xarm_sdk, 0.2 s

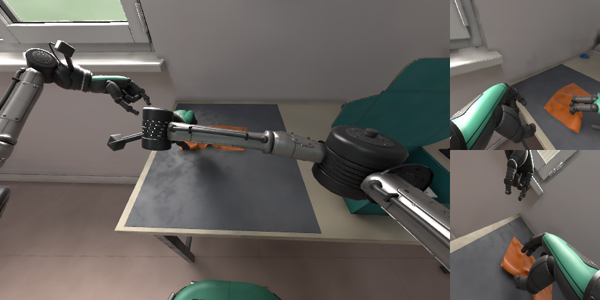R 545 155 54, 28 -13 -95, 93 27 24, 49, tips 15 15 124, 24 79 125, 6 79 125, -10 40 67, -21 39 60. L 629 311 112, -17 -59 -79, -96 29 -1, 27, tips 15 -18 124, 15 -76 126, 7 -43 75, -10 -40 67, -22 -38 60. Base. Head 3 34. Camera 190 6 395, 67 5 -74, 6 -100 -1
right.set_servo_cartesian([545.0, 154.5, 54.0, 165.7, 11.3, 103.0])
right.set_gripper_position(434)
right.move_thumb(15.0, 14.6, 124.0)
right.move_index(23.6, 78.6, 125.4)
right.move_middle(6.1, 78.8, 125.1)
right.move_ring(-9.9, 40.2, 66.6)
right.move_little(-21.3, 38.9, 60.0)
left.set_servo_cartesian([629.4, 310.7, 111.8, -179.5, -38.1, -107.2])
left.set_gripper_position(238)
left.move_thumb(15.2, -17.7, 124.2)
left.move_index(15.0, -75.8, 125.5)
left.move_middle(6.6, -43.4, 74.6)
left.move_ring(-9.9, -40.2, 66.5)
left.move_little(-21.6, -38.4, 59.7)
base.move(0.0, 0.0, 0.0)
head.move(3.3, 34.0)

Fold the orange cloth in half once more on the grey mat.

right.set_servo_cartesian([543.9, 160.4, 52.6, 165.3, 11.4, 99.9])
right.set_gripper_position(437)
right.move_thumb(15.2, 14.5, 124.0)
right.move_index(23.3, 79.0, 125.4)
right.move_middle(6.1, 79.2, 125.6)
right.move_ring(-9.7, 40.7, 65.8)
right.move_little(-21.1, 38.9, 60.1)
left.set_servo_cartesian([626.8, 312.3, 110.6, -180.1, -39.8, -104.3])
left.set_gripper_position(239)
left.move_thumb(15.0, -17.3, 124.3)
left.move_index(15.2, -75.7, 125.4)
left.move_middle(6.6, -43.4, 74.7)
left.move_ring(-9.9, -40.3, 66.8)
left.move_little(-21.4, -38.4, 59.8)
head.move(3.4, 34.0)
